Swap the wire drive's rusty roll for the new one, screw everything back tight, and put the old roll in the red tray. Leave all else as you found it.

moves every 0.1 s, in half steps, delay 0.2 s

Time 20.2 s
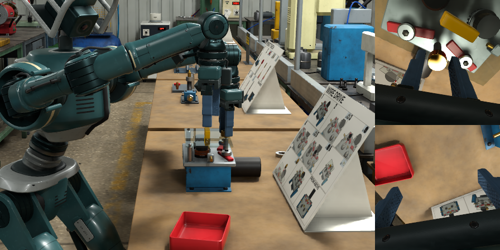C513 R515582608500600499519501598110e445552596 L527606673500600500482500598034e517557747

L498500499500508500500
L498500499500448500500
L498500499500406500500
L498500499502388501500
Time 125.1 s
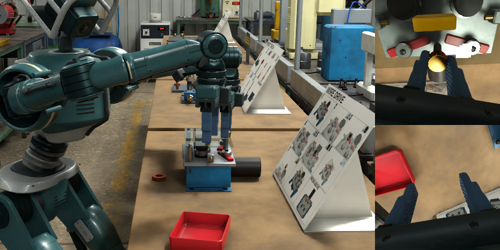C513 R515592607500600499526501597061e443556592 L528607674500600500529500596024e519565746

L500500500500498500500
hold
hold
hold
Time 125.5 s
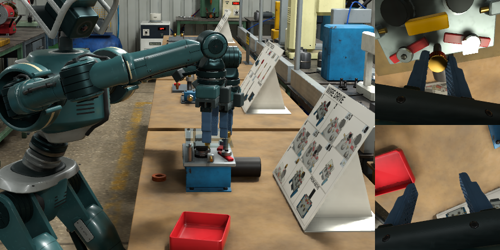C513 R515592607500600499526501597061e443556592 L528607674500600500538500592024e519565746

hold
R486508527500498500497 L500500500500498500514
R469516554500496500507 L500494500500498500512
R460522570500494500514 L501468503
R457526581502494501500 L497440512
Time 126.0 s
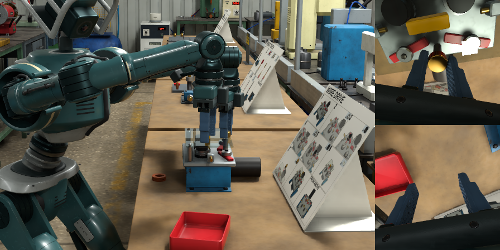C513 R512593611500600499525501597058e442556592 L528607674500600500538500593031e519565746

R454528587502494501491 L484438541e494452539
R456528588500492500500 L470450572e491456573
R453530589500492500500 L462464590
R452530588502494501500 L459478596e486484595
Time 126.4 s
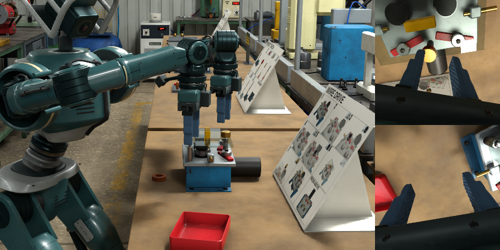C513 R503599629501600499520501598066e440558589 L526596680500600500537500593036e518559749

R451526585502494501500 L456482597e478480598
R450528587501492503500 L455484600e474490598
R456538583501492503500 L458484602
R462550579500494500500 L460484598
